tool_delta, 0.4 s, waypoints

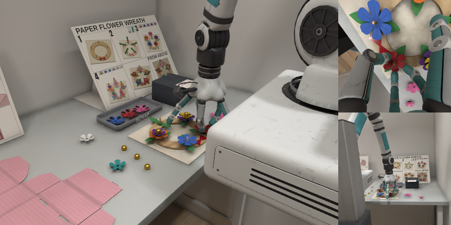R 114 403 737, 0 100 0, 39 0 92, 36, tips 0 -25 147, 98 -32 141, 16 22 147, -16 21 147, -99 -33 140. Base. Camera 442, 1 45 89, 100 -3 0

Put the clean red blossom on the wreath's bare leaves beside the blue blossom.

R500500500500501501530t500484500i513496490m508511500r492511500l485496487 B500500500
